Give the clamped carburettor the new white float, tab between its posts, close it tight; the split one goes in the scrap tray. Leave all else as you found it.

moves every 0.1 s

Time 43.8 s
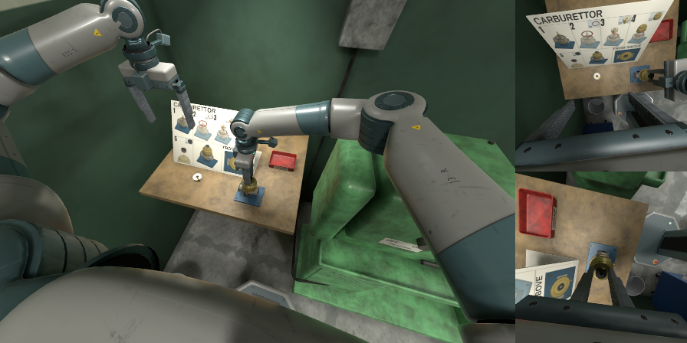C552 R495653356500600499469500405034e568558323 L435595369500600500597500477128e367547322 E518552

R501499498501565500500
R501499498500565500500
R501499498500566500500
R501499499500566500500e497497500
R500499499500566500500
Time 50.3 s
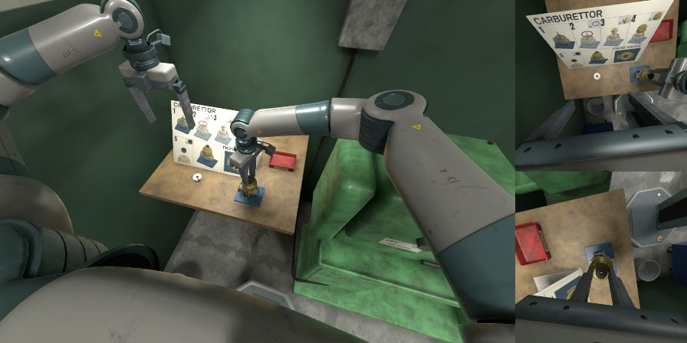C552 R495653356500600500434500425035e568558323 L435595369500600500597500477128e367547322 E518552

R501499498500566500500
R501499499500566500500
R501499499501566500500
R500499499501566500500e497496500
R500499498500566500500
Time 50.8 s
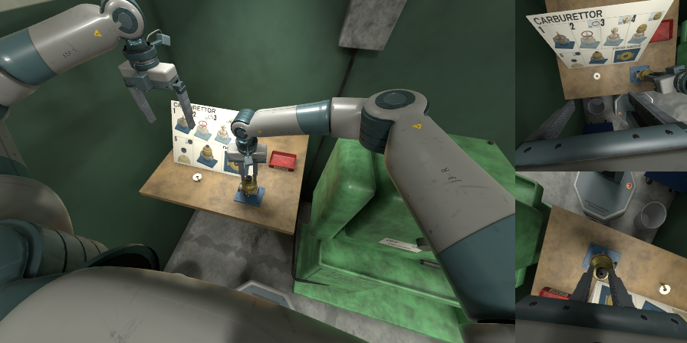C552 R495653356500600500401500515035e568558323 L435595369500600500597500477128e367547322 E518552

R500498498500566500500
R501498499500563500500
R501498499500548500500
R501499498500529500482
hold
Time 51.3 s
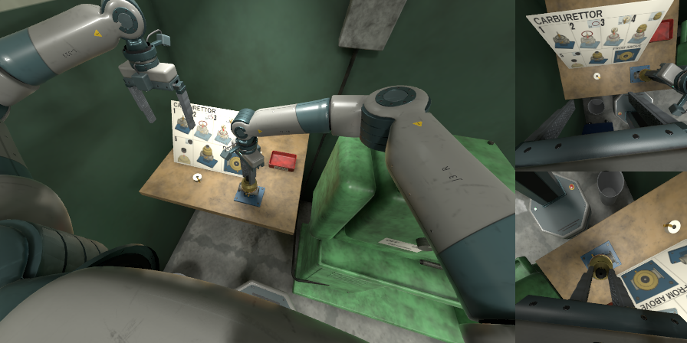C552 R495653356500600500440500580035e568556323 L435595369500600500597500477128e367547322 E518552

R501499499500498500500
R501499499500476500500
R501499499500454500492
R501499499500439500500
R501498499500434500500
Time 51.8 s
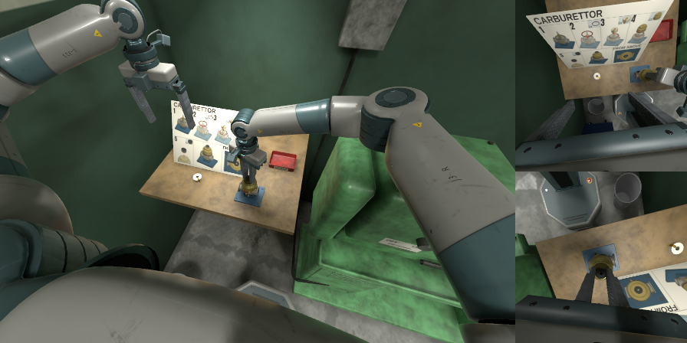C552 R495653356500600500415500552024e568557323 L435595369500600500597500477128e367547322 E518552

R501498498500433500500
R501498498500433500500
R501498498500433500500
R501498498500433500500
R501498498500433500500
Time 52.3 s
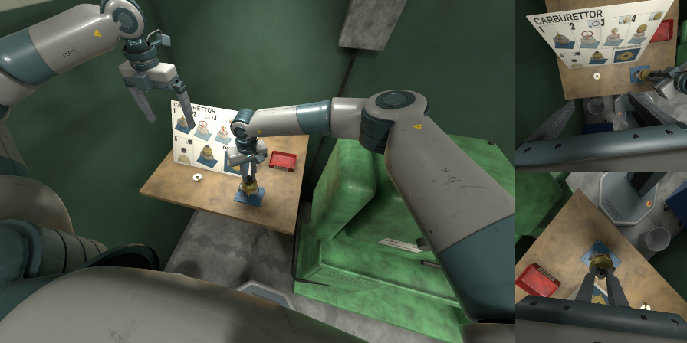C552 R495652356500600500411500455024e569558323 L435595369500600500597500477128e367547322 E518552

R501498498500433500500
R501497498500433500500
R501497498500432500500
R501497498500432500500
R501497498500433500500
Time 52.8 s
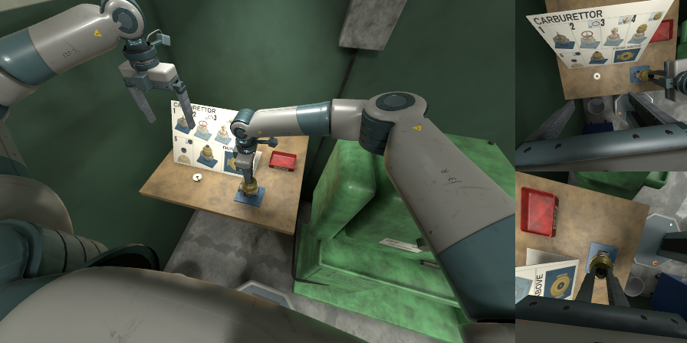C553 R495652356500600500491500400024e569559322 L435595369500600500597500477128e367547322 E518552

R501497498500433500500
R501497499500433500500
R501496499500433500500
R501496499500433500500
R501496499500433500500
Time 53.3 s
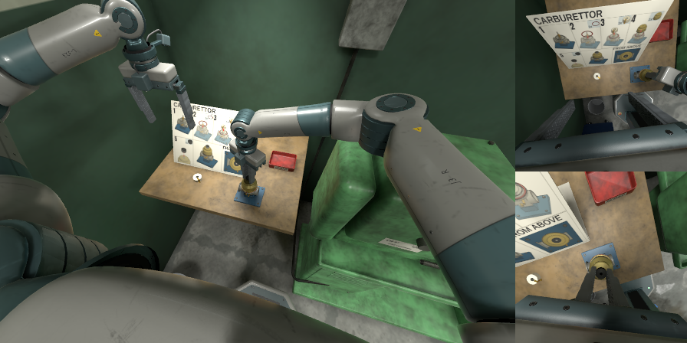C552 R495652356500600500580500440024e569560322 L435595369500600500597500477128e367547322 E518552

R501496499500432500500
R501496499500432500500
R501495499500433500500
R501496498500433500500
R501499498500437500500
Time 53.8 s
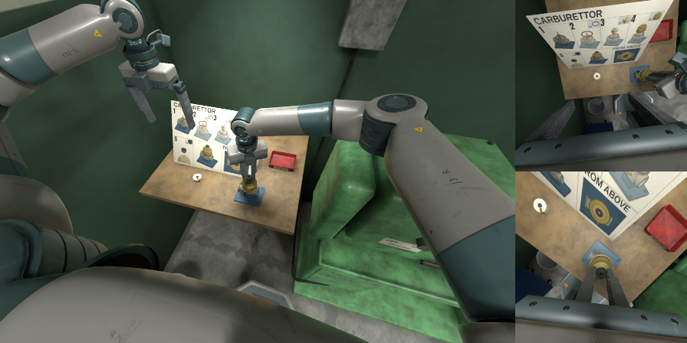C552 R495651356500600500596500527024e570560323 L435595369500600500597500477128e367547322 E518552

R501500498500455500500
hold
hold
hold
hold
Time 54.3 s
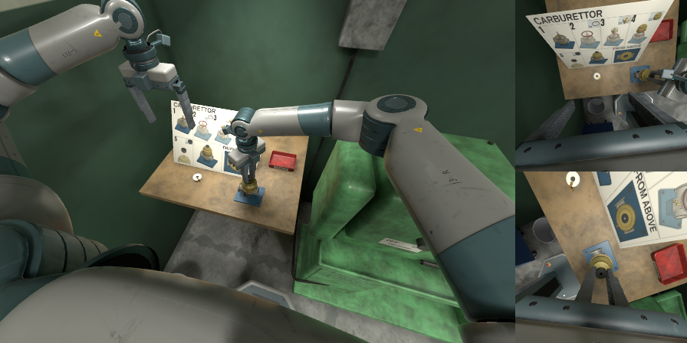C552 R495652356500600500572500570024e570560322 L435595369500600500597500477128e367547322 E518552

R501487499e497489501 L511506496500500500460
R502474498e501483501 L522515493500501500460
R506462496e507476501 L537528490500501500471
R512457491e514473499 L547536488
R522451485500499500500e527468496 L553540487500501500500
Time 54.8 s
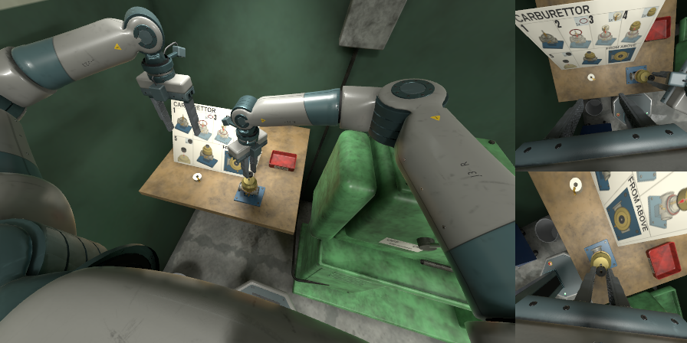C552 R496642356500600500572500569025e573551323 L443601367500600500597500477084e372549328 E518552

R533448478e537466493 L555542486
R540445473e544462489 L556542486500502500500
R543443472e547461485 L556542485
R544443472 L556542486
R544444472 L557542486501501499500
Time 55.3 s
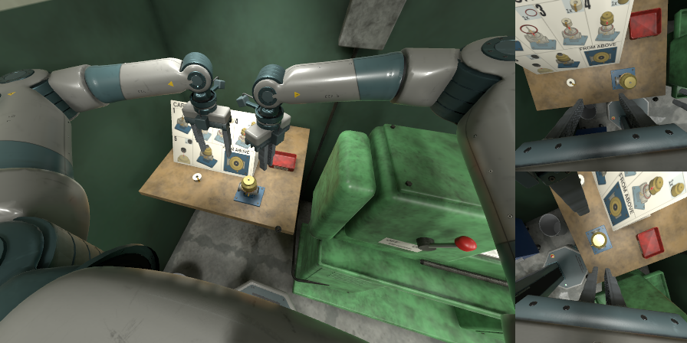C552 R510619346500600501571499570016e592535317 L467620362499600500597501475084e388557341 E518552

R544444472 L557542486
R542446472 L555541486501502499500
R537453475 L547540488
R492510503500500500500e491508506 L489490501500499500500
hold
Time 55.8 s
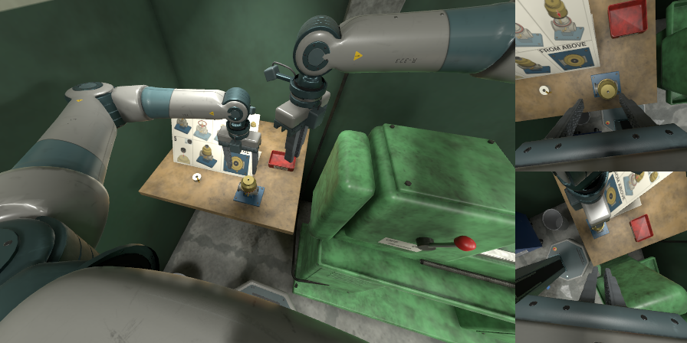C552 R526599337499600501571499570016e605523309 L487637358498600500596502473084e403566350 E518552

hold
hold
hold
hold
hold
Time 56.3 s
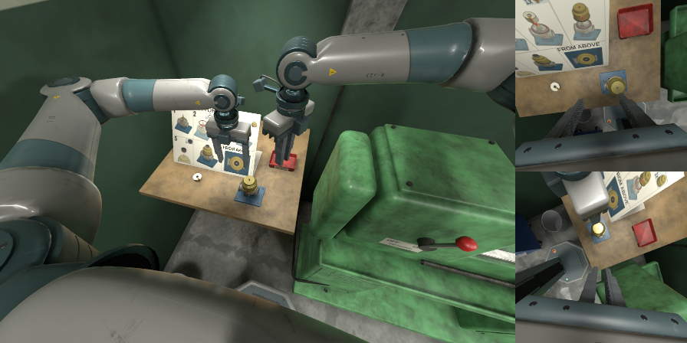C552 R521605340500600501571499570016e602527312 L481631359499600500597501474084e398563347 E518552

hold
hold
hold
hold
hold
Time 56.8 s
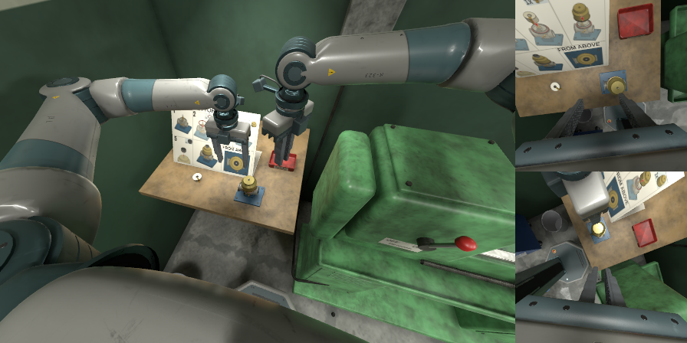C552 R521605340500600501571499570016e601527312 L481631359499600500597501475084e398563346 E518552

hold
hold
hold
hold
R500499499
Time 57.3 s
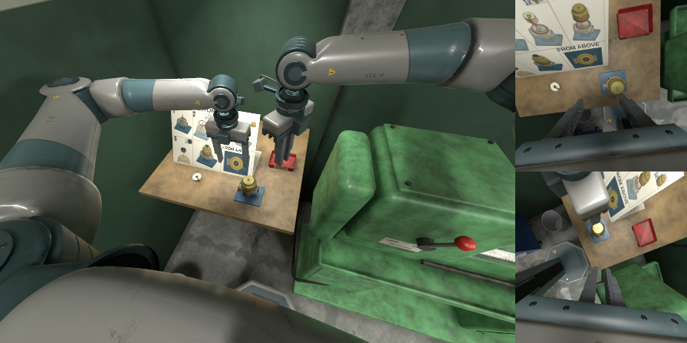C552 R521605340500600501571499570016e601527312 L481631359499600500597501475084e397563347 E518552

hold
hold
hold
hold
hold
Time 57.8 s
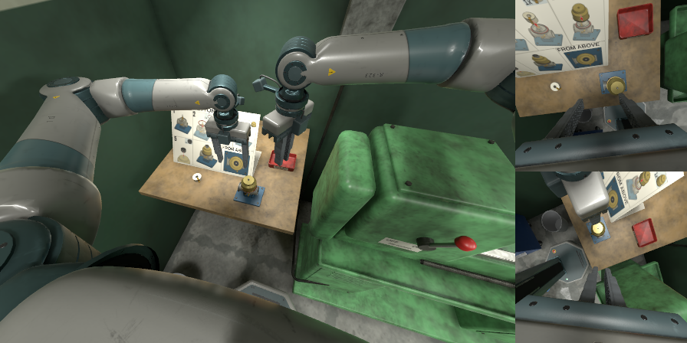C552 R521605340500600501571499570016e601527312 L481631359499600500597501475084e397563347 E518552

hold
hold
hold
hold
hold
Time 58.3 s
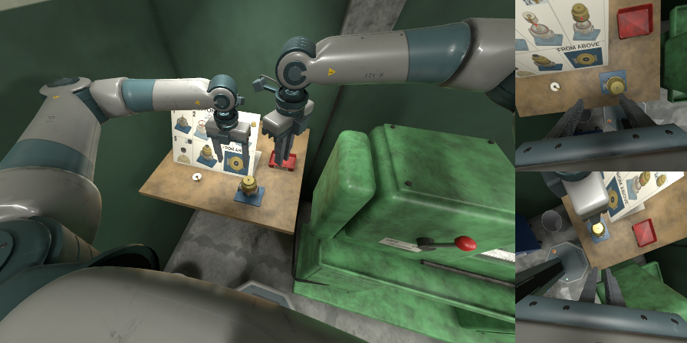C552 R521605340500600501571499570016e601527312 L481631359499600500597501475084e397563347 E518552

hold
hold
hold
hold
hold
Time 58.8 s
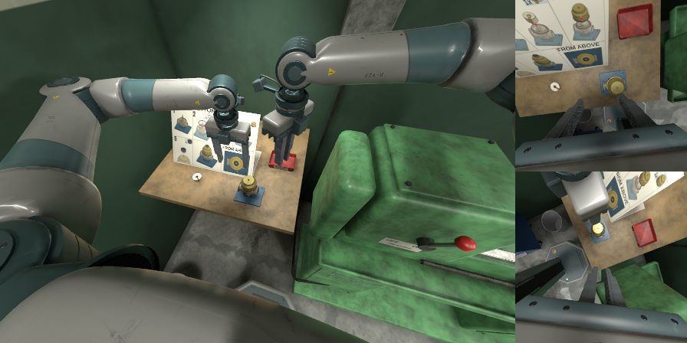C552 R521605340500600501571499570016e601527312 L481631359499600500597501475084e397563347 E518552

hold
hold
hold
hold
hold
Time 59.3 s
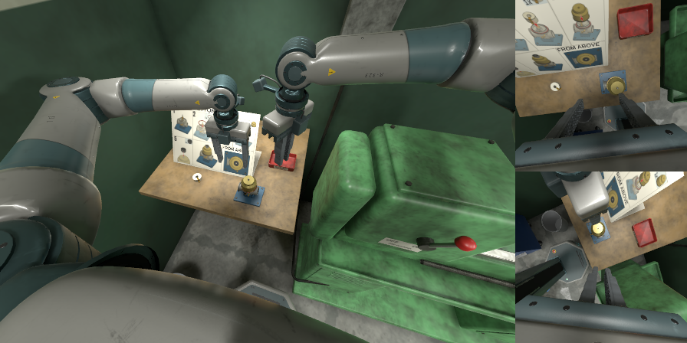C552 R521605340500600501571499570016e601527312 L481631359499600500597501475084e397563347 E518552

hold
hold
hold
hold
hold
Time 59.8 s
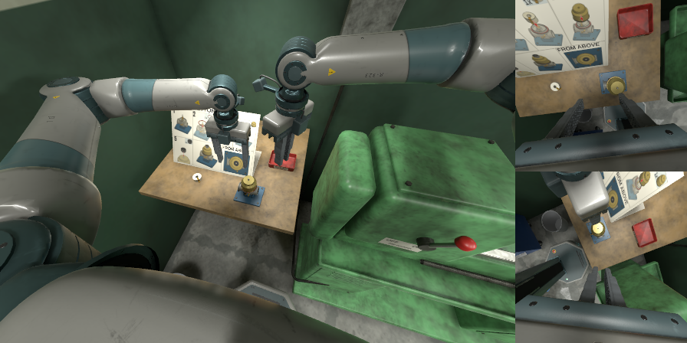C552 R521605340500600501571499570016e601527312 L481631359499600500597501475084e397563347 E518552

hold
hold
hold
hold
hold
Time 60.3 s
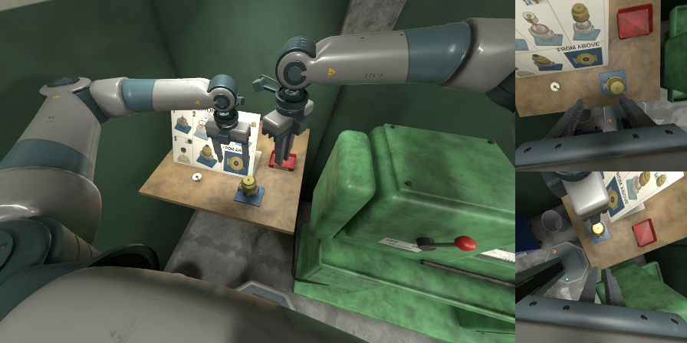C552 R521605340500600501571499570016e601527312 L481631359499600500597501475084e397563347 E518552

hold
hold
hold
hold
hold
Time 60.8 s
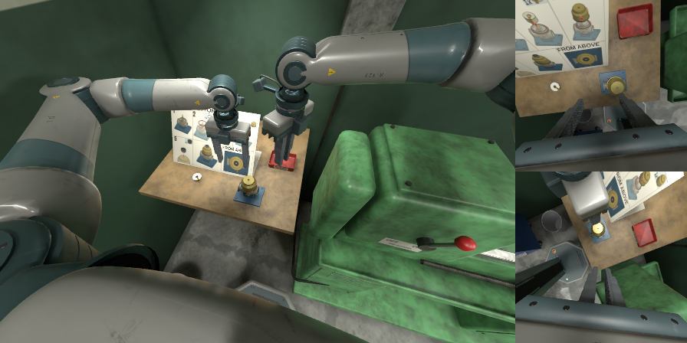C552 R521605340500600501571499570016e601527312 L481631359499600500597501475084e397563347 E518552

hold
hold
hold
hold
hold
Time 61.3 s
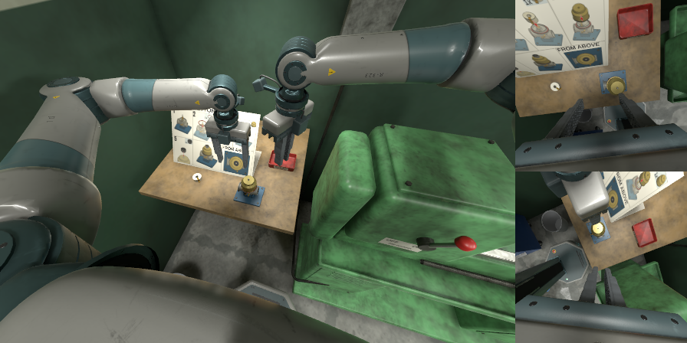C552 R521605340500600501571499570016e601527312 L481631359499600500597501475084e397563347 E518552

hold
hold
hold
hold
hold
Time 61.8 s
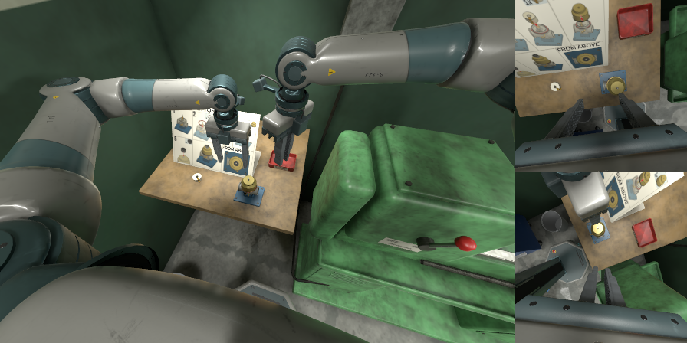C552 R521605340500600501571499570016e601527312 L481631359499600500597501475084e397563347 E518552

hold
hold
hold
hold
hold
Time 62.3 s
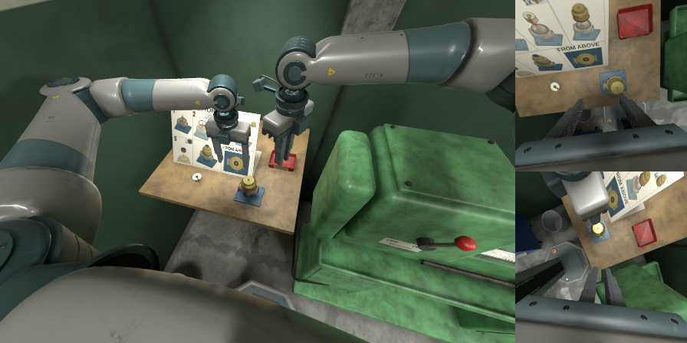C552 R521605340500600501571499570016e601527312 L481631359499600500597501475084e397563347 E518552

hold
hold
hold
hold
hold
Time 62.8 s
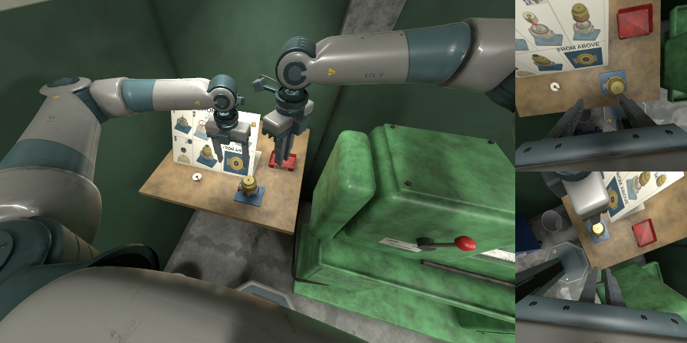C552 R521605340500600501571499570016e601527312 L481631359499600500597501475084e397563347 E518552

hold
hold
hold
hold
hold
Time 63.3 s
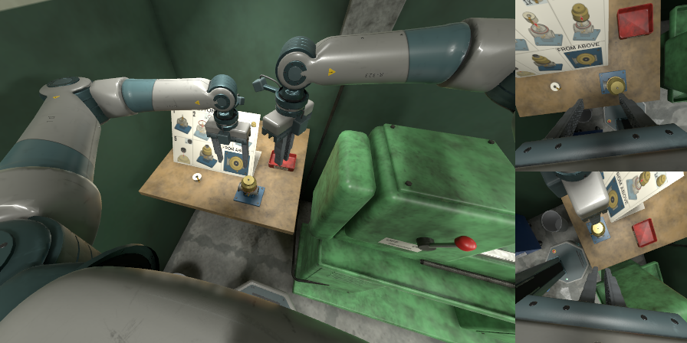C552 R521605340500600501571499570016e601527312 L481631359499600500597501475084e397563347 E518552

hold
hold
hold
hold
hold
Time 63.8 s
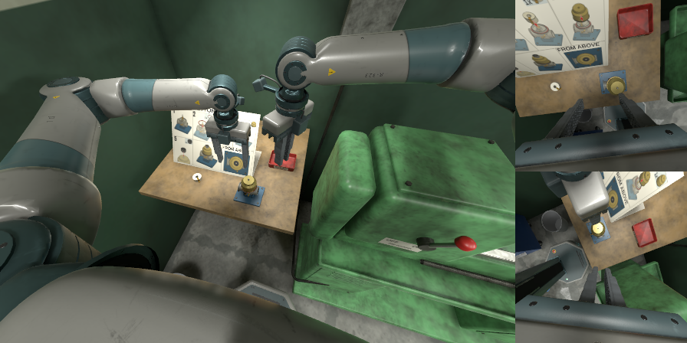C552 R521605340500600501571499570016e601527312 L481631359499600500597501475084e397563347 E518552

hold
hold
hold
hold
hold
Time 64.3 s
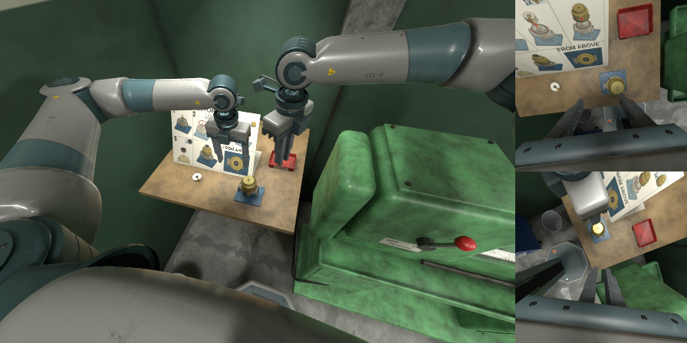C552 R521605340500600501571499570016e601527312 L481631359499600500597501475084e397563347 E518552

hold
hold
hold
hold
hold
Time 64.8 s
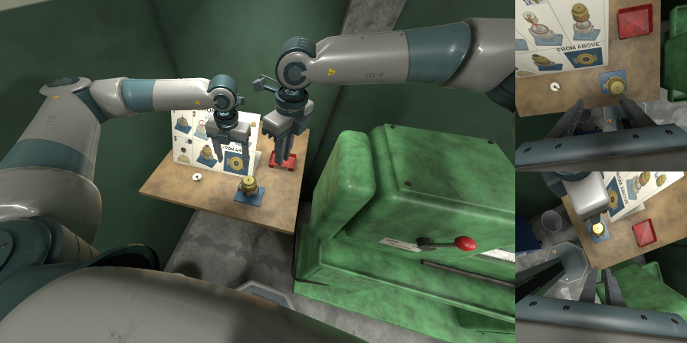C552 R521605340500600501571499570016e601527312 L481631359499600500597501475084e397563347 E518552

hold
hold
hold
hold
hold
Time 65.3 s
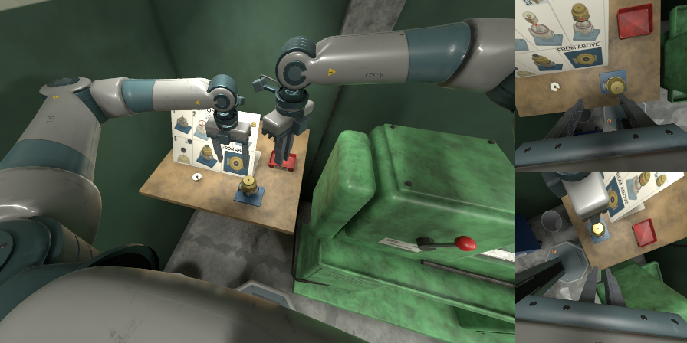C552 R521605340500600501571499570016e601527312 L481631359499600500597501475084e397563347 E518552

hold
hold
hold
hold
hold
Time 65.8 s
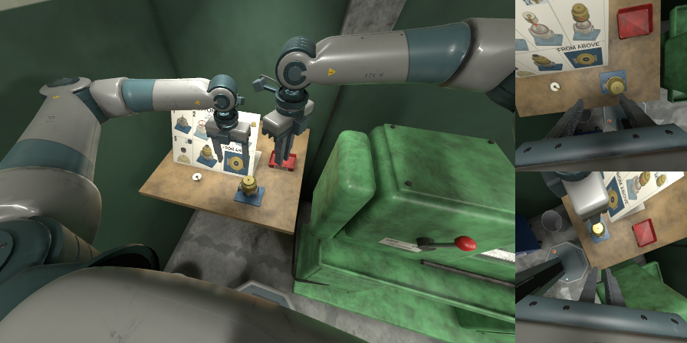C552 R521605340500600501571499570016e601527312 L481631359499600500597501475084e397563347 E518552

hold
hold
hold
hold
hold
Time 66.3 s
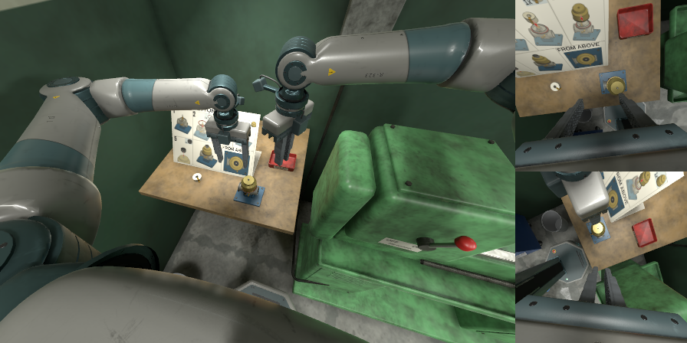C552 R521605340500600501571499570016e601527312 L481631359499600500597501475084e397563347 E518552

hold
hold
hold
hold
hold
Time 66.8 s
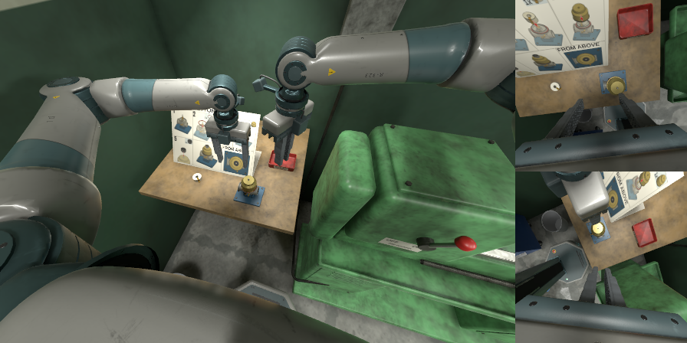C552 R521605340500600501571499570016e601527312 L481631359499600500597501475084e397563347 E518552

hold
hold
hold
hold
hold
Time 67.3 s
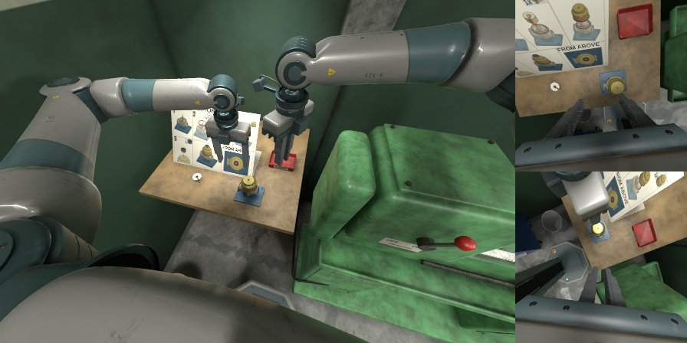C552 R521605340500600501571499570016e601527312 L481631359499600500597501475084e397563347 E518552

hold
hold
E490500
E470499
E442498
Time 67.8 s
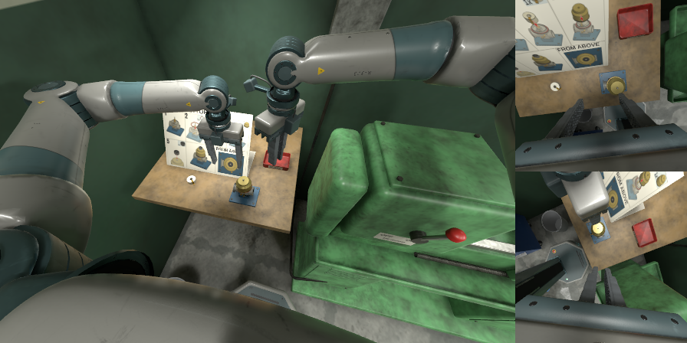C552 R513605341500600501566499575016e595527319 L472631357499600500598501481084e390563339 E514552

E412496
E385495
E362494
E346494
E338494
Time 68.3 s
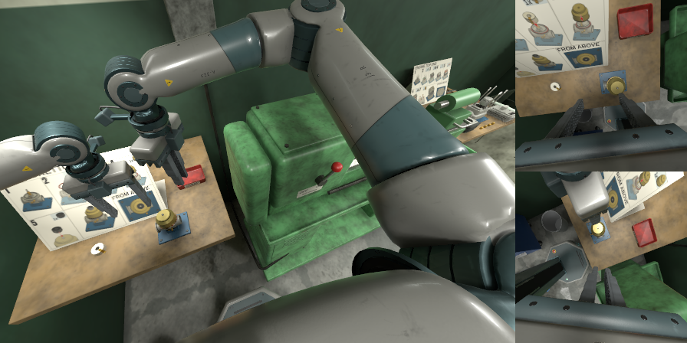C551 R450606327500600501513499599016e530528355 L406631318499600500592501540084e349563256 E480550

E337494
E344494
E358494
E379495
E406496
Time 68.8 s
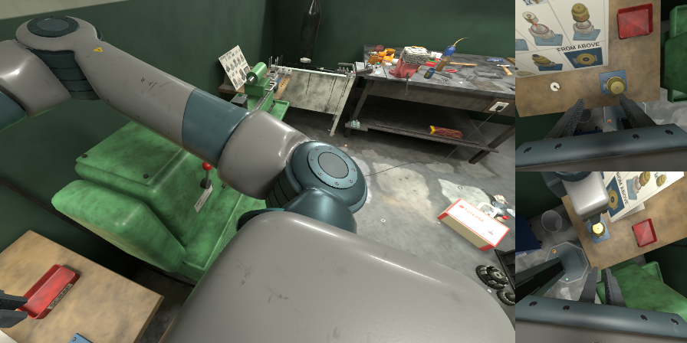C549 R396607256499600500436499577016e430528334 L374632218500600499533501594084e380564134 E433549

E437497
hold
hold
hold
hold
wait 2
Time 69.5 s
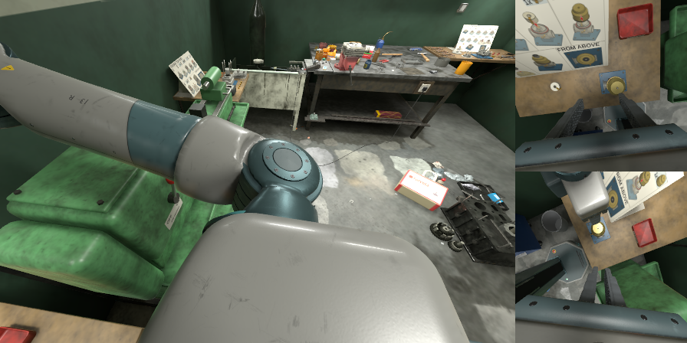C548 R393607232499600500421499561016e409529316 L380632190500600499512501599084e404564109 E420548

hold
R504491508500511500500
R508482517500523500500
R512470528499539500500
R516463537499550500500e521469533
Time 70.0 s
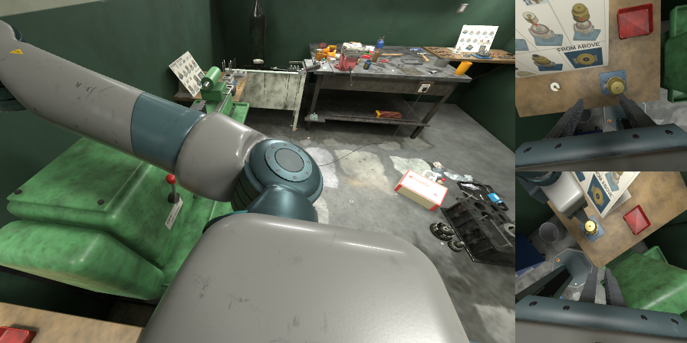C548 R395602237499600500437499578016e412525320 L380632190500600499512501599084e404564109 E420548

R518460543499558500500e527464538
R519462546500560499540e531463539
R521466547500561499540e534467540
R522470548500562499540e537470541
R524475550499562499537e541473543
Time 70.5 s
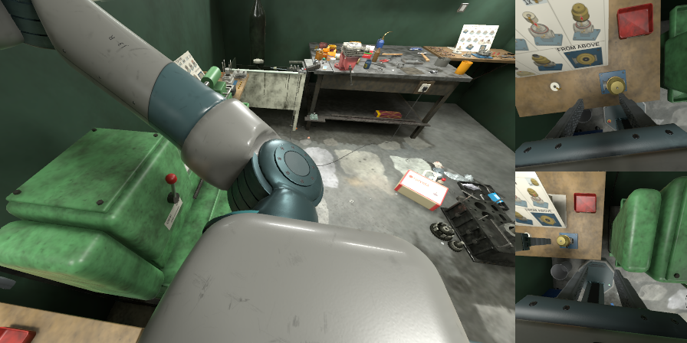C548 R403585258499600500531501595077e426509338 L379632190500600499512501599084e404564109 E420548

R526480552499562499500e543476543
R528485554499561499500e546481543
R529490555500561499500e547486543
R530494556500561499500e550491543
R530497556500562499500e552495542
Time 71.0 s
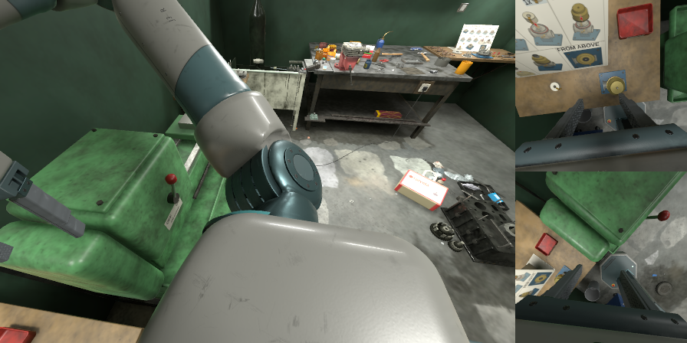C548 R415580282499600499595501532090e447500357 L379632190500600499512501599084e403564109 E420548

R531500557500562499500e555499542
R531500557500561499500e557503541
R532501557500561499500e558508540
R532501557500561499500e560513538
R532501558500561499500e561519536
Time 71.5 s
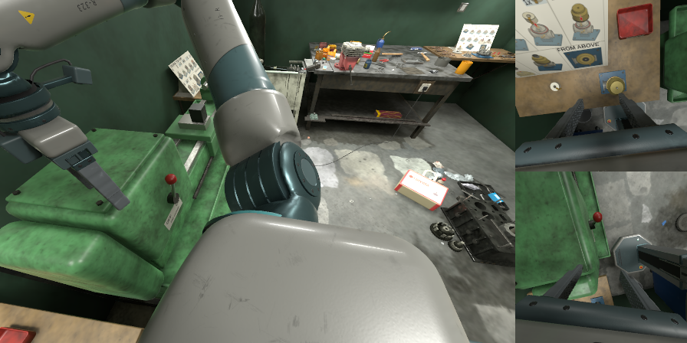C548 R426581304499600499587500451090e473502376 L379632190500600499512501599084e403564109 E420548

R531501556500559499500e557529534
R526501546500550500500e545534529
R520501535501537499500
R511500520501522499500
hold
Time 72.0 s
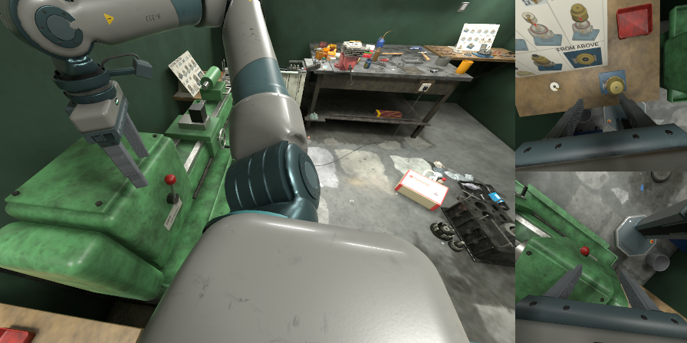C548 R436582323499600498535499406090e492514387 L379632189500600499512501599084e403564108 E420548

hold
hold
hold
R502499500
hold
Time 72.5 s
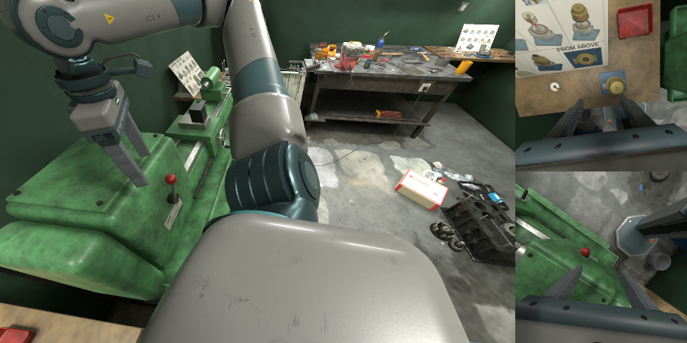C548 R437582323499600499534499406090e493514388 L379632190500600499512501599084e403564109 E420548

hold
R501499499
R501499498
hold
hold
hold
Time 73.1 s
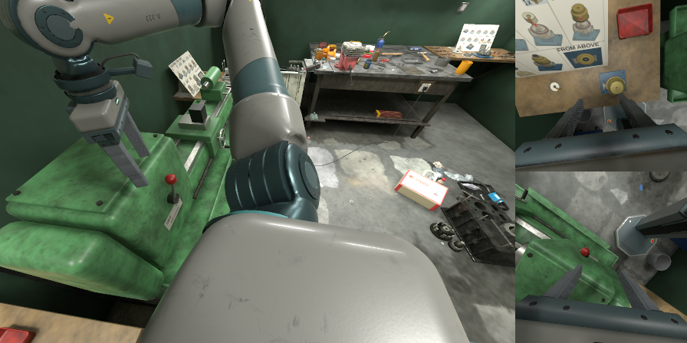C548 R437582323499600499534499406090e493514388 L379632190500600499512501599084e403564109 E420548

R513498503502500494460 L501487500500499500500
R526497508505500488460 L501474499500497500500
R541495513506500484460 L502455500500494500500
R549493516507500483460 L505443500500492500486
R548492516507500482460e503497499 L511435501500491500500
